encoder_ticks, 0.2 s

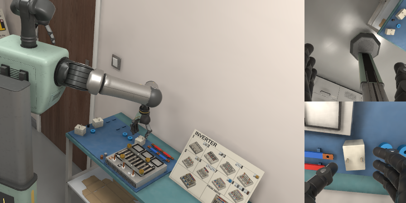R joints 60 59 -79 83 -74 -13 35, 502 -420 90, -1 0 -100, 25 97 -1, 58, tips 0 -38 145, 23 37 146, 0 37 146, -23 37 147. L joints 150 37 -119 113 -84 46 -114, 437 209 547, 0 0 -100, 0 -100 0, 126, tips 0 76 145, 23 -74 147, 0 -74 147, -23 -74 147. Torso joints 920. Base. Camera -1084 -878 1239, 84 22 -49, 33 -93 14
2733,2717,1147,2988,1211,1900,2446,58,0,-38,145,23,37,146,0,37,146,-23,37,147,3760,2471,689,3335,1094,2573,750,126,0,76,145,23,-74,147,0,-74,147,-23,-74,147,920,0,0,2048

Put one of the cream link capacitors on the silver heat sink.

2717,2703,1141,2959,1237,1897,2427,58,0,-39,145,23,37,147,0,37,147,-23,38,147,3760,2471,689,3335,1094,2574,750,126,0,76,145,23,-74,147,0,-74,147,-23,-74,147,920,0,0,2048
